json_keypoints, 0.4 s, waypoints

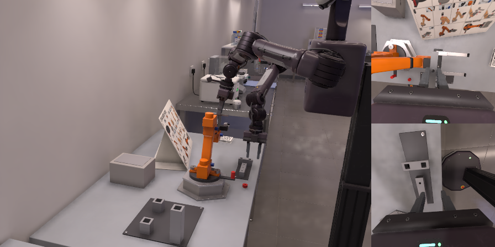R 343 -139 888, -1 14 -99, -100 -9 0, 40. L 522 -113 1096, 17 6 -98, 9 -100 -4, 17. Base. Camera 98 1473 1525, 34 -90 -29, -93 -36 4
{"right": {"points": [344.3, -155.5, 1007.3, 372.6, -136.2, 888.4, 312.9, -141.6, 888.4]}, "left": {"points": [501.5, -119.5, 1214.1, 523.8, -131.0, 1095.4, 520.5, -94.3, 1096.9]}, "base": [0.0, 0.0, 0.000]}

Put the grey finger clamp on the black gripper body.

{"right": {"points": [342.0, -87.2, 988.9, 372.6, -73.9, 869.3, 309.0, -79.8, 869.4]}, "left": {"points": [510.8, -134.4, 1201.5, 532.5, -137.6, 1083.1, 530.7, -117.5, 1083.9]}, "base": [0.1, 0.0, 0.000]}
